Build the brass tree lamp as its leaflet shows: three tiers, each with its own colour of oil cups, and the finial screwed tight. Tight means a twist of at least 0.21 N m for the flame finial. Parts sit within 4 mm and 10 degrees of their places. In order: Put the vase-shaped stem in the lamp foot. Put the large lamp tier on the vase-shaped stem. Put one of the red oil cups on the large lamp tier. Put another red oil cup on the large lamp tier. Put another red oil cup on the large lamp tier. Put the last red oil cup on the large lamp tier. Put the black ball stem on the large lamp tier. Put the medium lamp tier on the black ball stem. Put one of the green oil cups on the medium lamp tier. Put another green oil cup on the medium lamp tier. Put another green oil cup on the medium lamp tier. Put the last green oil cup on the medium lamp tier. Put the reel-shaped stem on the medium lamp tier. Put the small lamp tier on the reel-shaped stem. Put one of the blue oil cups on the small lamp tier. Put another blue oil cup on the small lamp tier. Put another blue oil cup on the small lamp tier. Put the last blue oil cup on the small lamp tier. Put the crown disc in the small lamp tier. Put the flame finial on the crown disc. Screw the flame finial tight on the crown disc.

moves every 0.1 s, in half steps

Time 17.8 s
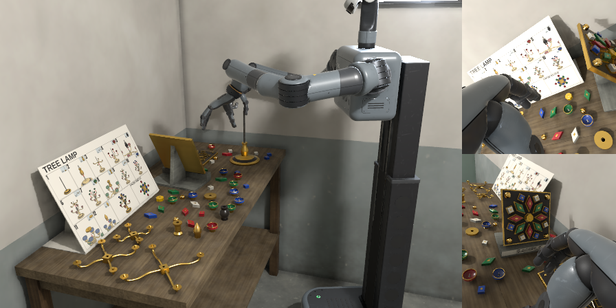C520 R502629776509594467409494459059t517509623i527584625m506584624r487540566e604597776 L485614663501600500600499501096t517513622i529394623m506393625r482393621e545565580

R397404310526456529500e415520463 L497500492
R424396328525460531500e423512463
R454406362519468528500e438506468 L505498503
R477432409511480522500e460504477 L506498505
R491466457505490512500 L502500505
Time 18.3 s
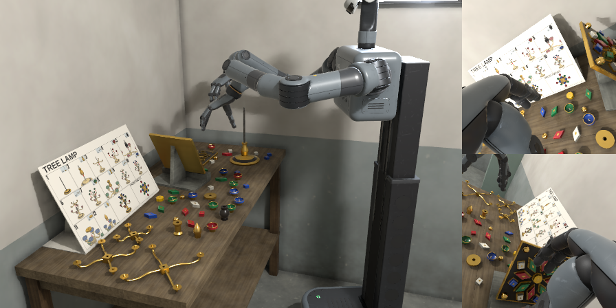C520 R485606739494599486427485433059t517509623i527584625m506584624r487540566e585600768 L485614662501600500600499501096t517513622i529394623m506393625r482393621e546565579

R497490489
L499500502
hold
hold
B500500496
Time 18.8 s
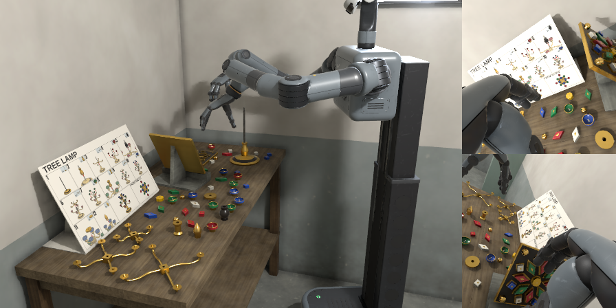C520 R485606739493599485428485433059t517509623i527584625m506584624r487540566e584600767 L485614662501600500600499501096t517513622i529394623m506393625r482393621e545565579

B500500483
B500500465
R502502505 L501500507 B500500448
R503502511 B500500438
R504500509499502502500 L503498508 B500500434
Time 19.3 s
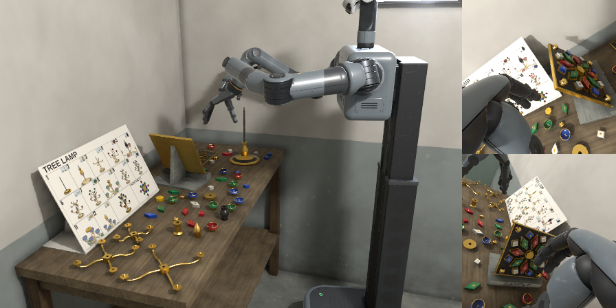C520 R500606763491599487418485445059t517509623i527584625m506584624r487540566e600600773 L487614687501600500599499485096t517513622i529394623m506393625r482393621e535565593

B500500437
R502498496500500500500 B500500445
R499498493 B500500458
B500500474
R496500495 B502500491
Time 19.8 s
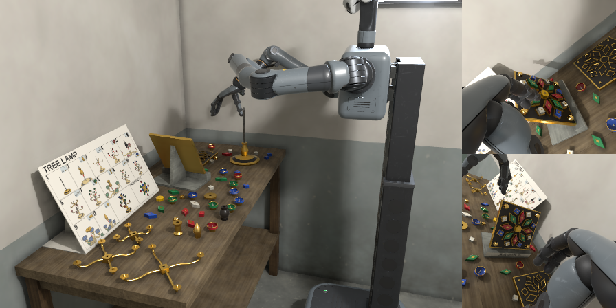C520 R519606784488599488410485460059t517509623i527584625m506584624r487540566e622600778 L494614711501600500595499469096t517513622i529394623m506393625r482393621e525565613

R496500495 L498500495 B511500500
B525500502
B537500500
B542500500
L488508505 B540500500
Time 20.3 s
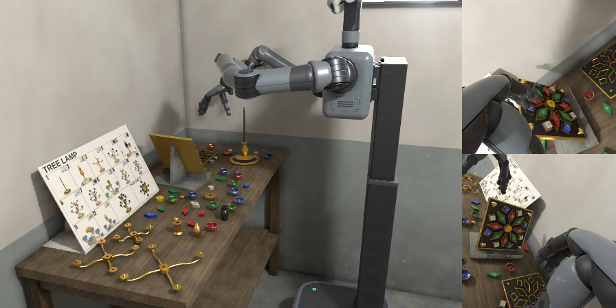C520 R502606788489599488410485460059t517509623i527584625m506584624r487540566e608600782 L477614715501600500595499469096t517513622i529394623m506393625r482393621e511565617

B529500499
B514500499
hold
hold
hold
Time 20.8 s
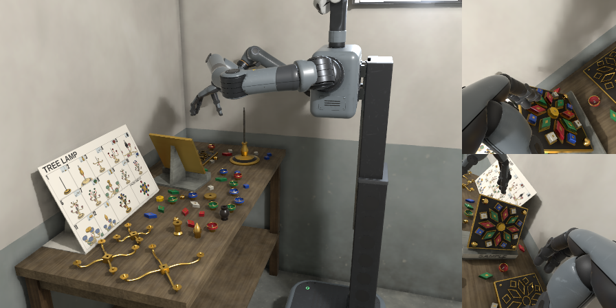C520 R497606790489599488410485460059t517509623i527584625m506584624r487540566e602601785 L472614717501600500595499469096t517513622i529394623m506393625r482393621e504564618

hold
hold
hold
hold
hold
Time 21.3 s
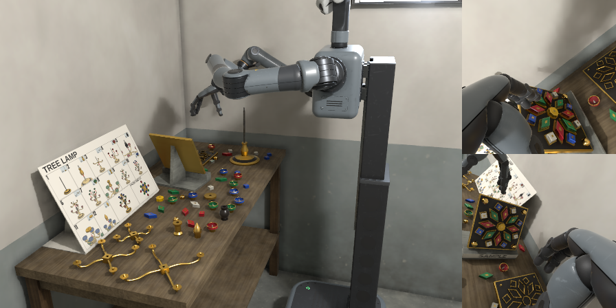C520 R496607790489599488410485460059t517509623i527584625m506584624r487540566e601600785 L471615718501600500595499469096t517513622i529394623m506393625r482393621e504565619

hold
hold
L503500499501500498500
L496508503505496496500
L499510506512492490500
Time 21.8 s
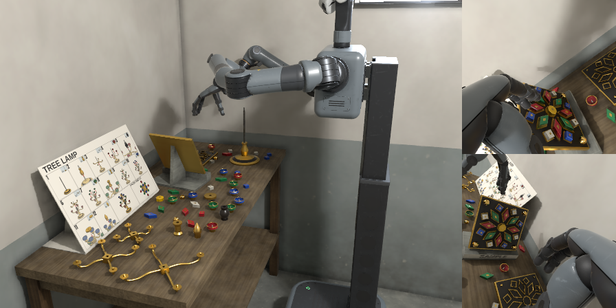C520 R497606790489599488410485460059t517509623i527584625m506584624r487540566e601600785 L473615717503600502596498471096t517513622i529394623m506393625r482393621e504565619

L507508508519488485500e502512487
L514508507524484479500e502510487
L519508507529478474500e503514481
L519508512534472468500e505520478
L515506514541468460500e507526474
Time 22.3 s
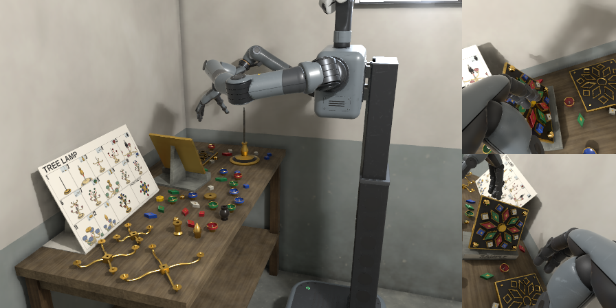C520 R498606790488599488410485460059t517509623i527584625m506584624r487540566e601600785 L478616721524592531597479488096t517513622i529394623m506393625r482393621e505569615

L509502514546460454500e508528471
L506496510547454448500e510530467
L503488508550448442500e513532466
L494480504552442437500e516532461
L479476496556436430500e519534458
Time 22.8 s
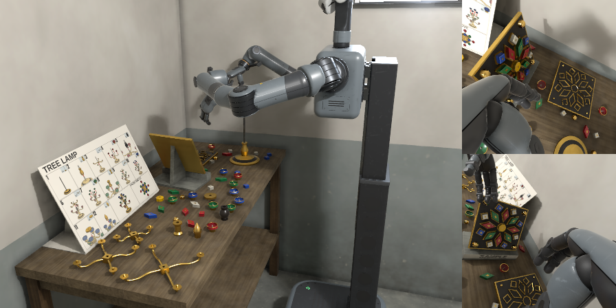C520 R498606790489599488410485460059t517509623i527584625m506584624r487540566e601600785 L478612726534548581572431510096t517513622i529394623m506393625r482393621e508577606

L463472485557430424500e523536455
L448470474558426417500e525536455
L434472457559422411500e529534452
L421478439559420407500e532532451
L409486420561418403500e536532451
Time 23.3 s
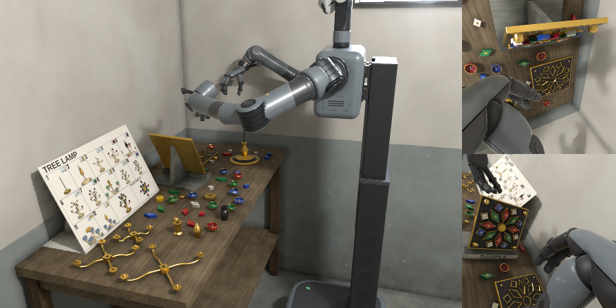C520 R497606790489599488410485460059t517509623i527584625m506584624r487540566e601600785 L458603715476489596492401487096t517513622i529394623m506393625r482393621e515586593

L401496400564416400500e540530449
L397510380568414398500e542526449
L400524361571414397500e544522449
L407538344573414401500e548520450
L418550332578414405500e549518453
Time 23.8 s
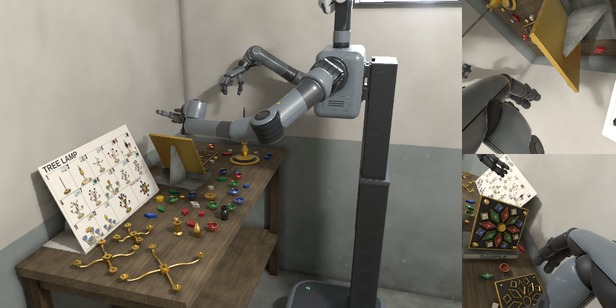C520 R497606790489599488410485460059t517509623i527584625m506584624r487540566e601600785 L429609677408505538463467413096t517513622i529394623m506393625r482393621e526592579

L431560323580414409500
L445568317582412414500
L461574314582412423500
L479576314580412431500
R500500500 L495576316581410438500e544496462
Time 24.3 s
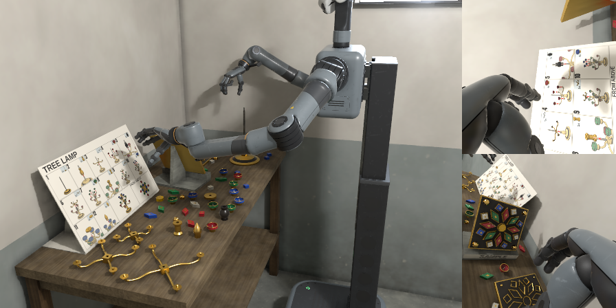C520 R497606790489599488410485460059t517509623i527584625m506584624r487540566e601600785 L418631625426567492546541421096t517513622i529394623m506393625r482393621e539594568

L508572322577410447500e542492466
L520568330572412456500e541492469
L531564338567414465500e540490471
L540558347560416470500e536488474
L545552359555418476500e532488478
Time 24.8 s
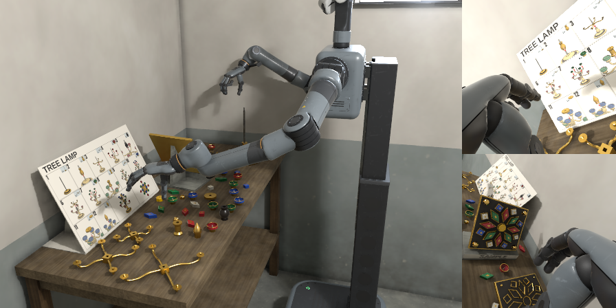C520 R497606790489599488410485460059t517509623i527584625m506584624r487540566e601600785 L426650580462593501592537512096t517513622i529394623m506393625r482393621e550591559

L550546371548422482500e528486481
L553542383541428485500e527486482
L551536396535434489500e523486485
L550530411530440490500e520488488
L548522424524446492500e517486489
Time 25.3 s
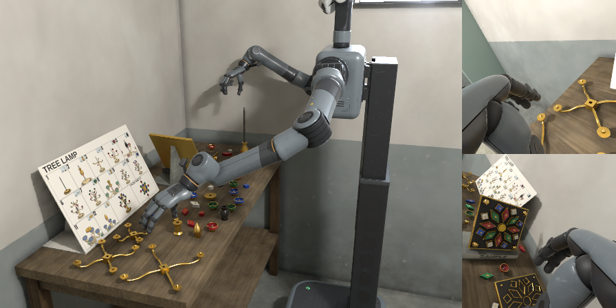C520 R497606790489599488410485460059t517509623i527584625m506584624r487540566e601600785 L441660552469594514566511574096t517513622i529394623m506393625r482393621e557587554

L542518436518454496500e514490491
L534516450513464496500e510492494
L528512463509472496500e506494496
L520506474505480498500e504496497
L512502486503490499500
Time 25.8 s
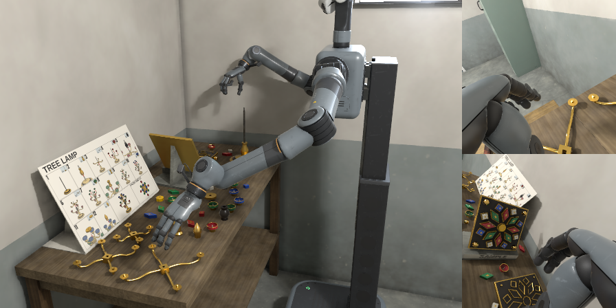C520 R497606790489599488410485460059t517509623i527584625m506584624r487540566e601600785 L448663540467593515543500590096t517513622i529394623m506393625r482393621e559585553

hold
L500500500500500500500
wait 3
Lr500502500
Lr502520501
Lr504551488
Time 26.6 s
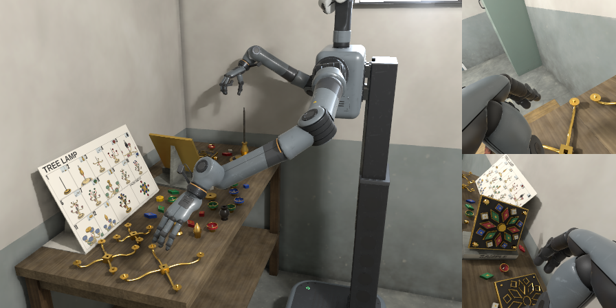C520 R497606790489599488410485460059t517509623i527584625m506584624r487540566e601600785 L449663540467593515542500591096t517513622i529394623m506393625r483399622e560585553

Lr505561459
Lr503542448
Lr500514461
hold
Lr500500495
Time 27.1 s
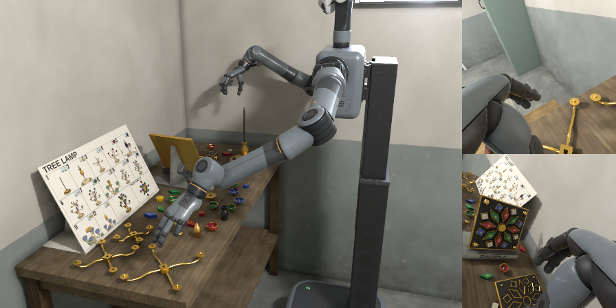C520 R497606790489599488410485460059t517509623i527584625m506584624r487540566e601600785 L449663540467593515542500591096t517513622i529394623m506393625r487460568e560585553

L500502500t500497501i500502501m500503500
L500514500t500492502i499508501m500508500
L501530498t500488502i499511501m500512500
L500546500t500490501i499512500m500512500
L500558500500498500500t500489500i499511500m500512500
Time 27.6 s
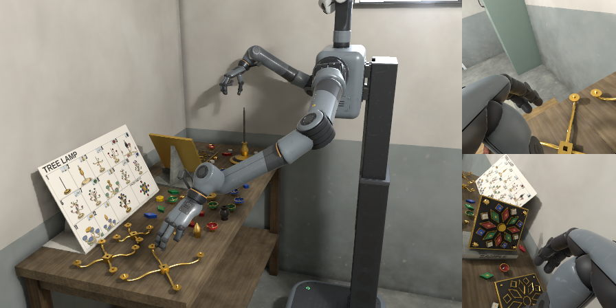C520 R498606790489599488410485460059t517509623i527584625m506584624r487540566e601600785 L449669540468593515543500591080t517502624i528406625m506405625r487460567e559590555

L501560498t500491499i499512500m500512500
L500554500t500490500i500505500m500505500
L500542500t500496500i500505500m500505500
L502530501t499500500i500501500m500501500
L502516501t500492500i500505500m500505500r500500499
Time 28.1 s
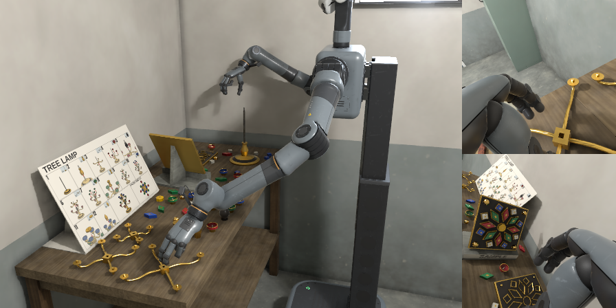C520 R497606790489599488410485460059t517509623i527584625m506584624r487540566e601600785 L448682540468593515542500591058t517491624i527417625m506416625r487460567e557599560

Lt500499500i500501500m500502500r500499500
Lt500495500i500503500m500503500
Lt500501500i500499500m500499500
L498500499
L491510500m500499500r500501500
L484522501
